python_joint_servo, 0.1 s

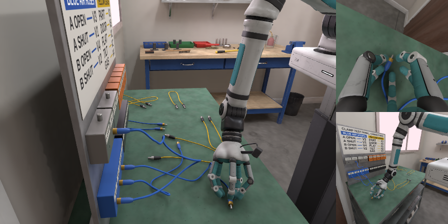R joints -23 62 110 -67 -38 120, 483 335 28, 11 66 -74, 90 -39 -21, 39, tips 0 -27 147, 26 -8 147, 16 22 147, -16 23 146, -26 -9 147. Torso joints 850. Base. Camera 662 797 520, 0 -90 -45, -100 -1 1
arm.servo_j([-0.403, 1.078, 1.913, -1.161, -0.664, 2.095])
arm.gripper.move(0.039)
arm.move_thumb(0.000, -0.027, 0.147)
arm.move_index(0.026, -0.008, 0.147)
arm.move_middle(0.016, 0.022, 0.147)
arm.move_ring(-0.016, 0.023, 0.146)
arm.move_little(-0.026, -0.009, 0.147)
torso.move(0.850)
base.move(0.000, 0.000, 0.000)

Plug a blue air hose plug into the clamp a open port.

arm.servo_j([-0.404, 1.089, 1.905, -1.153, -0.666, 2.089])
arm.gripper.move(0.019)
arm.move_thumb(0.000, -0.015, 0.147)
arm.move_index(0.015, -0.004, 0.147)
arm.move_middle(0.009, 0.013, 0.147)
arm.move_ring(-0.010, 0.013, 0.146)
arm.move_little(-0.015, -0.005, 0.147)
